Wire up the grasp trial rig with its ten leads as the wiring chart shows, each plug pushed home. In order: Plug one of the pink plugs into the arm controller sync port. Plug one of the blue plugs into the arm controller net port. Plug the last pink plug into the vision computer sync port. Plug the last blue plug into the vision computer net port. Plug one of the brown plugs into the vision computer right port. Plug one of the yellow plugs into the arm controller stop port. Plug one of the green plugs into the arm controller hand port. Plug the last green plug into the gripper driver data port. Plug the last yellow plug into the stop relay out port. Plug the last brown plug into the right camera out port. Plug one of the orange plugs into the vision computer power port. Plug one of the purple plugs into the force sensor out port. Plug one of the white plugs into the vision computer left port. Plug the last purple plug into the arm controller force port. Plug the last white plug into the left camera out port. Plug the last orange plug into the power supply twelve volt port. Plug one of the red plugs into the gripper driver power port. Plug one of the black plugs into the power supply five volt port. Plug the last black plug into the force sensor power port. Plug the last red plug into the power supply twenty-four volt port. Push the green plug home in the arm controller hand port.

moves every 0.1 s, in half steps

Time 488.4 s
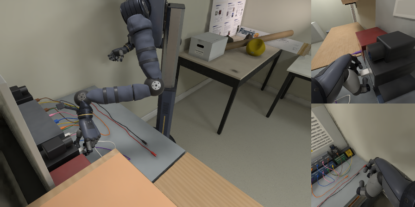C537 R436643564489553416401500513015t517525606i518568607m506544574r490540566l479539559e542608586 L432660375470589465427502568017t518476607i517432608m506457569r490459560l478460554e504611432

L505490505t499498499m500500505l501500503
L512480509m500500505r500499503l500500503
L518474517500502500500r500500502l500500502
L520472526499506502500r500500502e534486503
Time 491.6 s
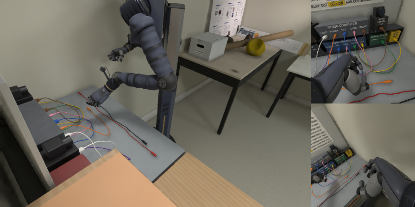C537 R436643564489553416401500514015t517525606i518568607m506544574r490540566l479539559e542608586 L417670475460587530560500580010t517471606i518436607m506457573r490460565l478461559e519607439

L458526555500520500500t500497499i500502499m500500499r500500499l500500499e449532505
L457528550500518500500t500500501i500499501m500500501r500500501l500500501
L458534547502516501500
L459540545502514501500
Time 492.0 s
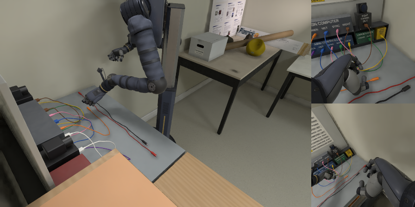C537 R436643564489553416401500514015t517525606i518568607m506544574r490540566l479539559e542608586 L408677486464586535570500572010t517471606i518435608m506457574r490460566l478461560e508614442

L462544541502510501500
L466548534502508501500
L477548523
L489544511500502500500e479512517
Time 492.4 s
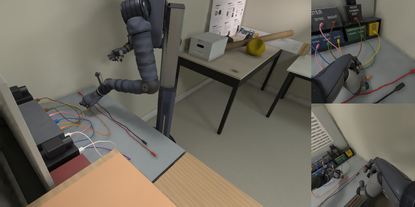C537 R436643564489553416401500514015t517525606i518568607m506544574r490540566l479539559e542608586 L402687493465586537573500568010t517471607i518435608m506457574r490460566l478461560e500619448

L495536505
L498526501
L500512500
hold
